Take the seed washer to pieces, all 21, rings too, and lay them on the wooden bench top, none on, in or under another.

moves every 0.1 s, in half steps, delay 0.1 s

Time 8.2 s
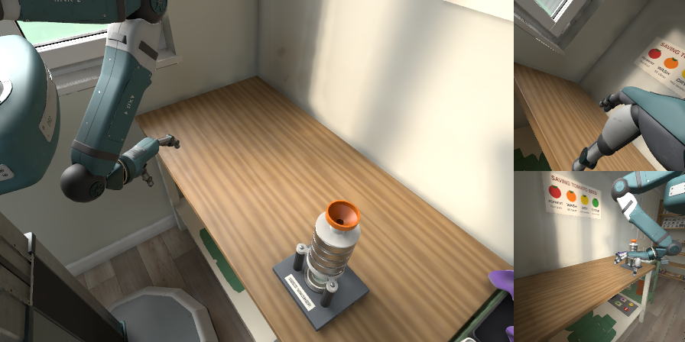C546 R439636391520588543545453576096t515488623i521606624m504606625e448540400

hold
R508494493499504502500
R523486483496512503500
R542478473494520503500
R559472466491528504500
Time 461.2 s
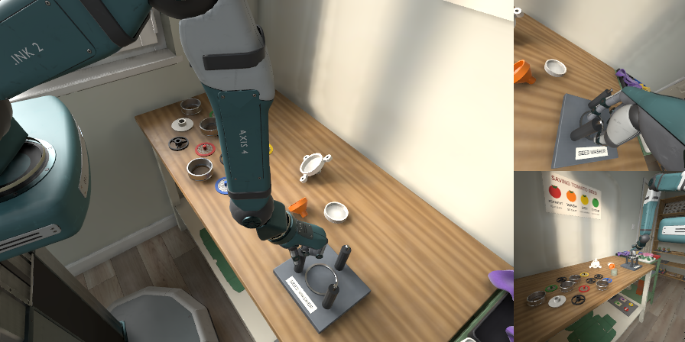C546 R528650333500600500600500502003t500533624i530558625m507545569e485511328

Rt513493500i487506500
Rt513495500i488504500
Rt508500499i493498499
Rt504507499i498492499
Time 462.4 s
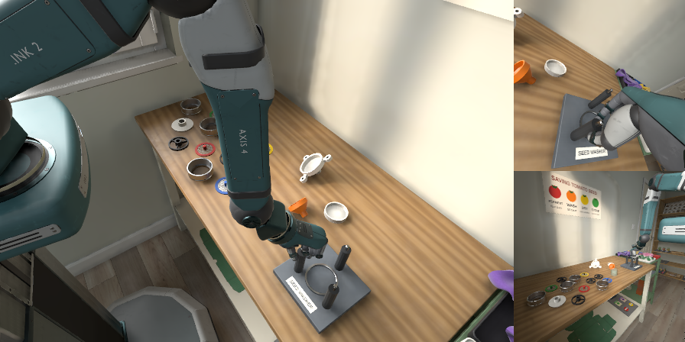C546 R528650333500600500600500502007t512530624i518561626m507545569e485511328

Rt498511498
hold
Rt497500500i502497499
Rt497497500i503499499
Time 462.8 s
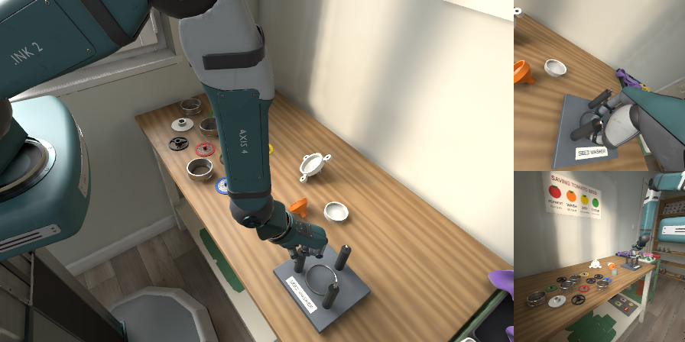C546 R528650333500600500600500502004t508533624i523560626m507545569e485511328

Rt496496500i503501499
Rt499496500i501502500
Rt503495500i496503500
Rt508496500i492503500
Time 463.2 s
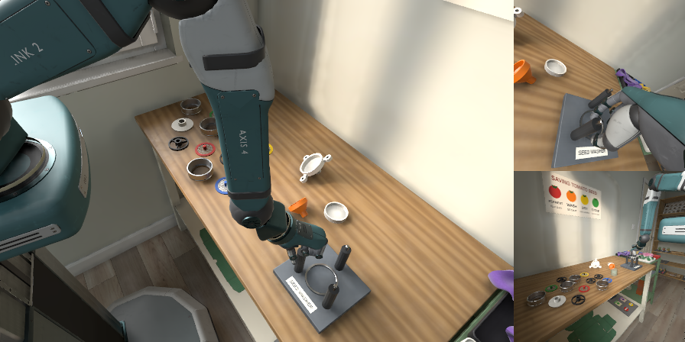C546 R527650333500600500600500502010t505529624i525562625m507545569e485511328

Rt510497500i490502500
Rt508500500i494499500
Rt504505499i498494499
Rt502510498i501489498
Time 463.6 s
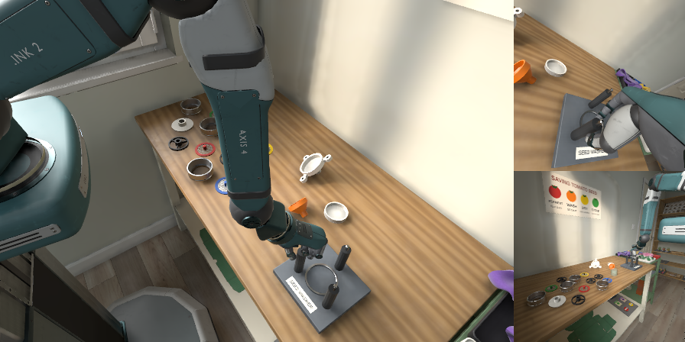C546 R527650333500600500600500502012t516527624i516563625m507545569e485511328

Rt501512498i502488498
Rt498510498
hold
Ri501490497
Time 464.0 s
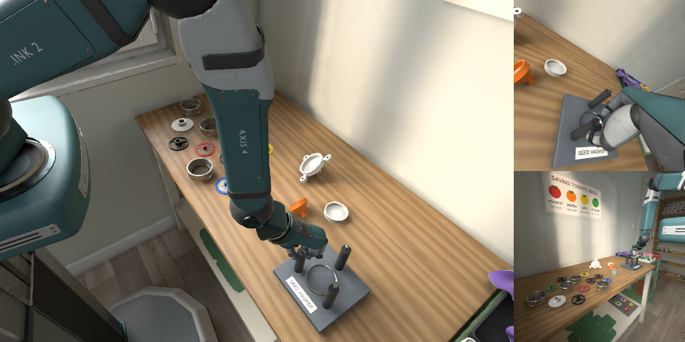C546 R527650333500600500600500502008t515530624i516561626m507545569e485511328

hold
Rt499509498i502490496
Rt498509498
hold
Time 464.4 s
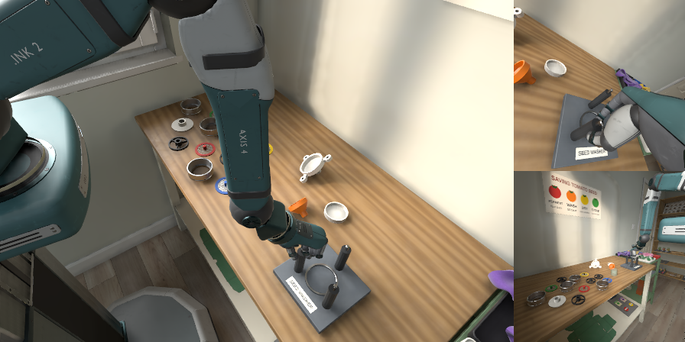C546 R528650333500600500600500502008t514530624i516560626m507545569e485511328

hold
Rt499509498
Rt499498500i501500500
Rt499495500i502503500
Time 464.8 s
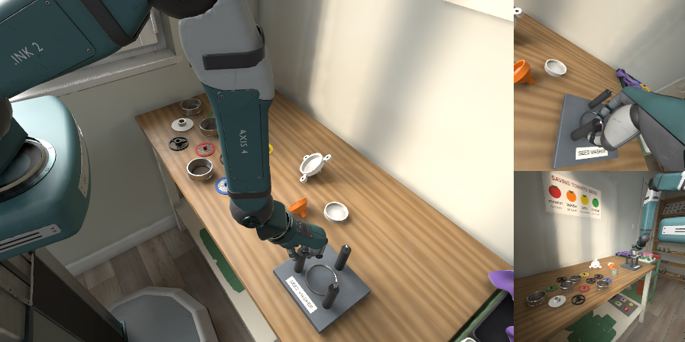C546 R527650333500600500600500502007t513530624i517561625m507545569e485511328

Ri501503500
Rt501497500i500502500
Rt502498500i497501500
Rt504499500
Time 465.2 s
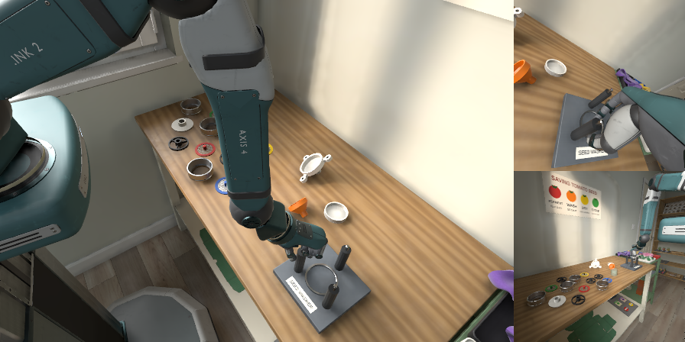C546 R527650333500600500600500502014t513525624i518564626m507545569e485511328

Rt504500500
Rt502504499i499497499
Rt501509499i501492499
Rt500512498i501488498
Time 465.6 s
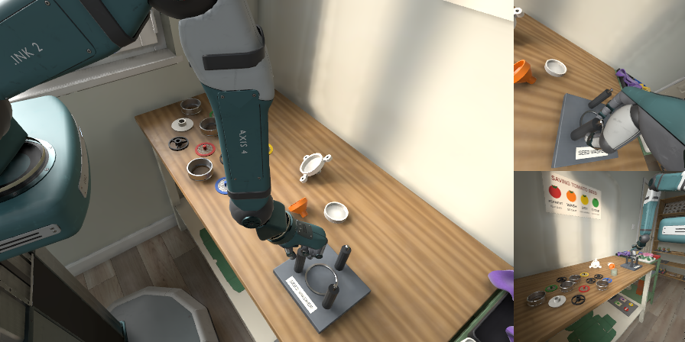C546 R527650333500600500600500502012t516527623i515563625m507545569e485511328

Rt498510499i502489498
Rt498509498
hold
hold
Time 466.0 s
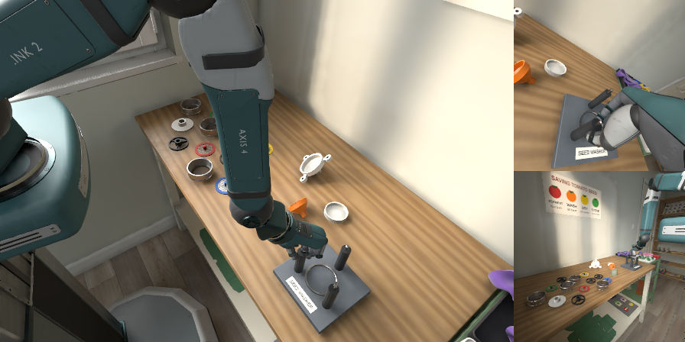C546 R527650333500600500600500502008t515530624i516560626m507545569e485511328

Ri501490497
Rt499509498
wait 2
Rt499509498
Rt501508498i501491497
Rt501503499i501496498
Rt500496500i501503500
Rt500495500i501504500
Ri500503500
hold
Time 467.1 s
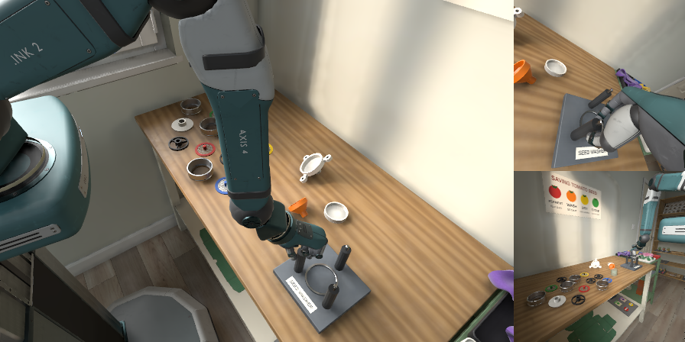C546 R527650333500600500600500502012t514527624i516563626m507545569e485511328

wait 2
Rt500501500m500500501
Rt501502500i499502500m499500502
hold
R500498500i499502500m499500502
R501490503m500500502
R499478502
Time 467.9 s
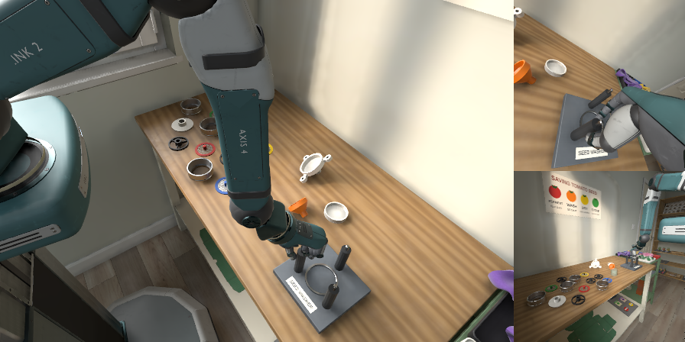C546 R528650333500600500600500502014t515527624i515567625m506544572e485510328

R500470500t500499500
R501470498m500499501
R500480500
R500492500m500499501
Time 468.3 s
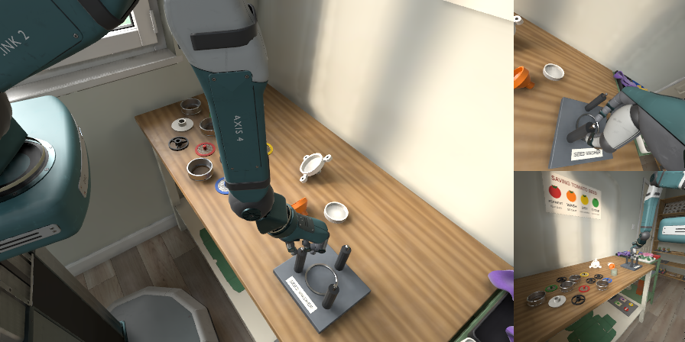C546 R528644333500600500600500502014t515526624i515567625m506544573e483506328

hold
hold
Rt500504500i500495500
hold
Ri500494500
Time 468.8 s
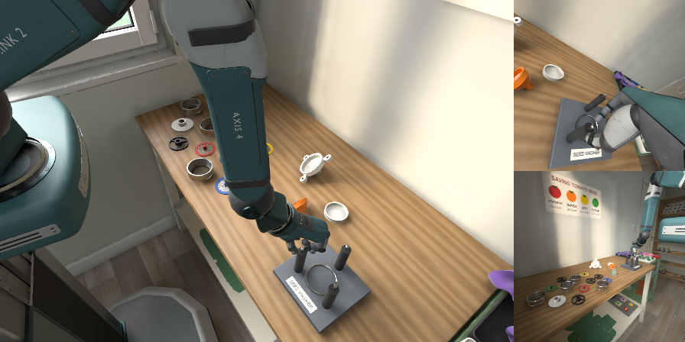C546 R527644333500600500600500502011t515528624i515565626m506543574e482505328

Rt500503500
Rt500503501
Rt500503501i500499500
Rt500501499i500497499
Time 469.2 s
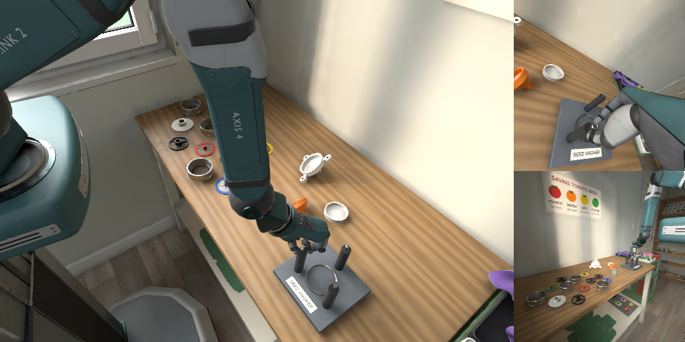C546 R527644333500600500600500502005t515532625i515560626m506543574e482505328

Rt500502500i500499500
Rt500501500
R500502500i500501500
R500504500
R500506500
R500506500
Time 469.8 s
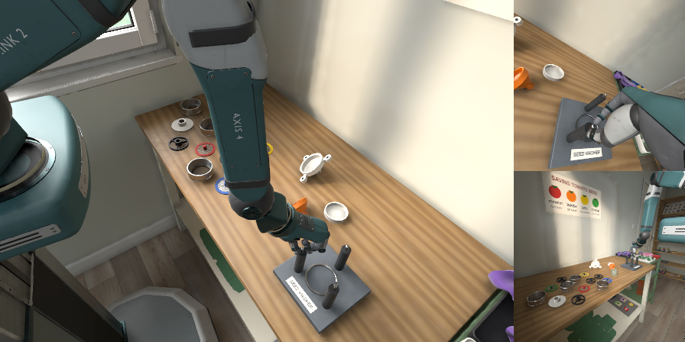C546 R527645333500600500600500502003t515533625i516559625m506543574e482505328

R500504500
R500504500
R500504500
R500500500
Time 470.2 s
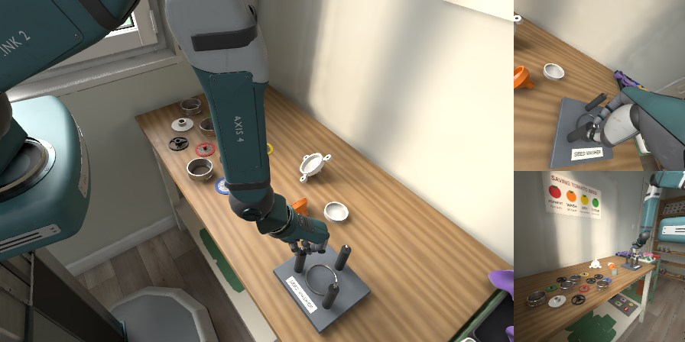C546 R527645333500600500600500502003t515533625i516559625m506543574e483506328

hold
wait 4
Rt499499499i499502500
R501498503
R500494504i500502500
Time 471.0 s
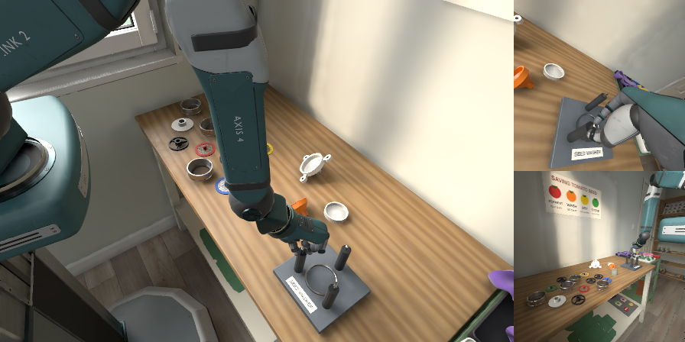C546 R527645333500600500600500502003t515533624i516560625m506543574e483506328

Rt500499500
R499498502500500500500
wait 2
Rt500504500i500496500
hold
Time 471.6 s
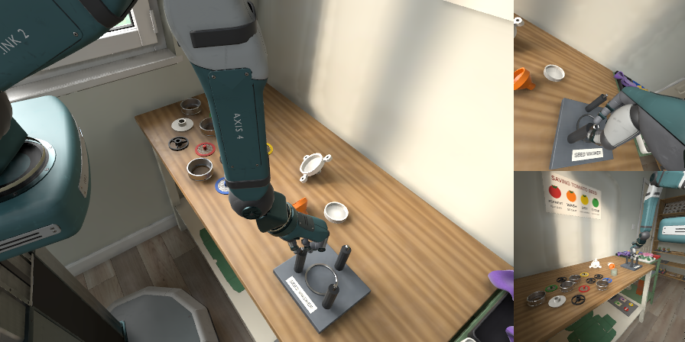C546 R527645334500600500600500503005t515532624i516561625m506543574e482505329

Ri500496500
Ri500496500
Rt500498500i500496500
Ri500496500
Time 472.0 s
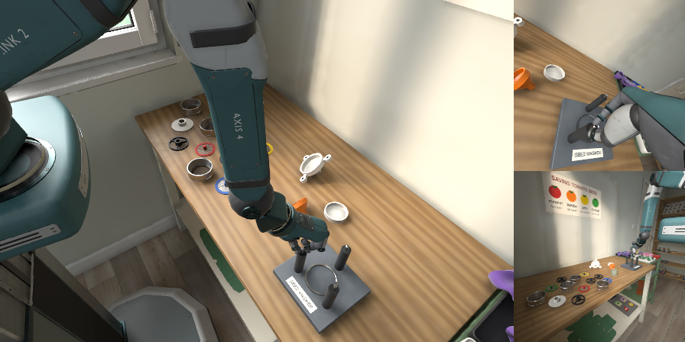C546 R527645334500600500600500503000t515535624i516557625m506543574e482505329

Rt501502500i501498499
Rt501507499i501495498m500500497
Ri501495498
Rt501507498i501494498m500500497
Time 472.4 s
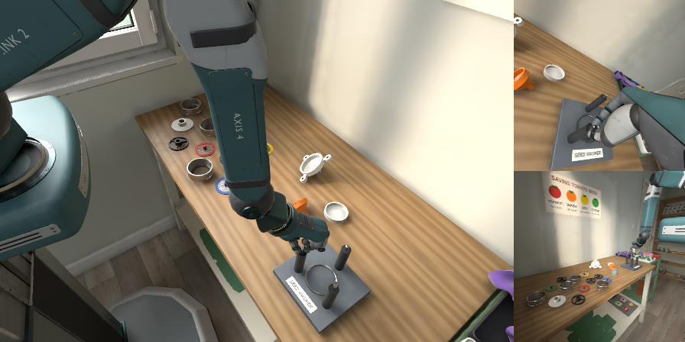C546 R527645334500600500600500503000t515536624i516555625m506543572e482505329

Rm500500497
Rm500500497
Rm500500497
hold
Rm500500497
hold
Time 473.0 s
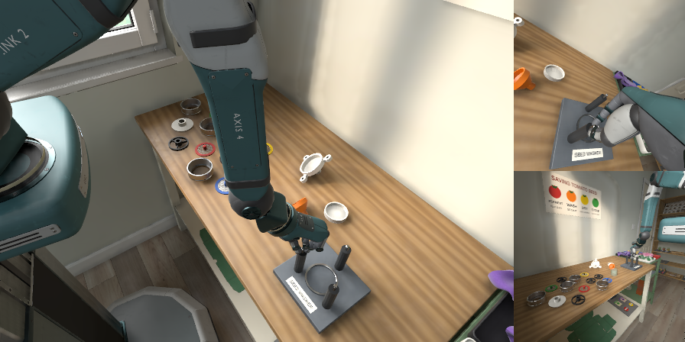C546 R527645334500600500600500503000t515536624i517555625m506544567e482505329

hold
Rm500501498
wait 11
Rt501503499i501497499m500500501
Rt500496500i501504500m500500502
Rt500495500i500505500m500500503
Ri499504500m500500503
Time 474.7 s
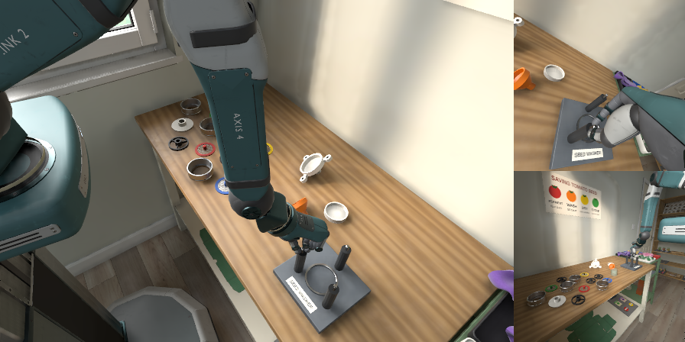C546 R527645334500600500600500503001t515534624i517557625m506545566e482505329

Rt501498500i498502500
Rt502500500m500500502
Rt502501500i500499500
Rt501504499i500496499m500500502
Rt500509499i501491499
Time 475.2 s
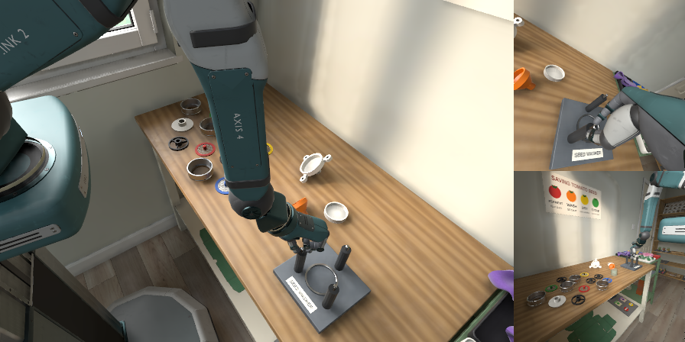C546 R527645334500600500600500503005t517532624i516559625m506545569e482505329

Rt500511498i501489498
Rt498509498i501491498
Rt498508498
Rt498508498i502492497m500500501
Rt498509498i503492497
Rt497509498
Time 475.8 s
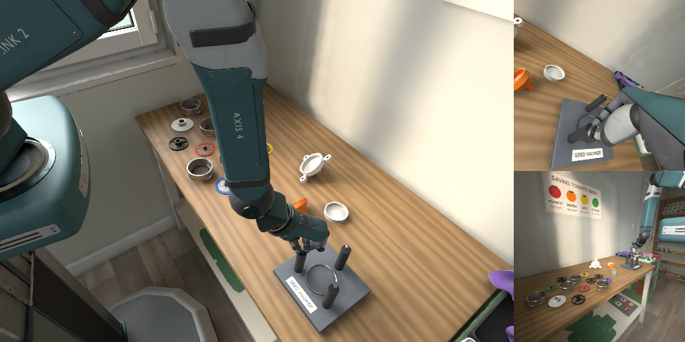C546 R527645334500600500600500503000t516536624i517554625m506544571e482505329

Rt497510498i503491498
hold
Rt498510497i502490497
Rt499510498
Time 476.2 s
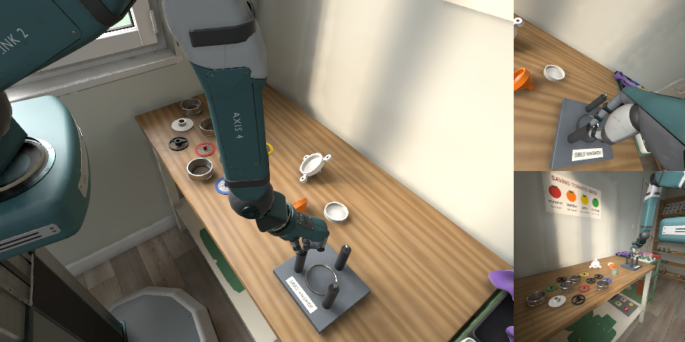C546 R527645334500600500600500503000t513537625i521554626m506545571e482505329

Rt494503499i502498499
R501500498t492501499i504501499
Rt493500499i504502500
Rt499497500i501504500
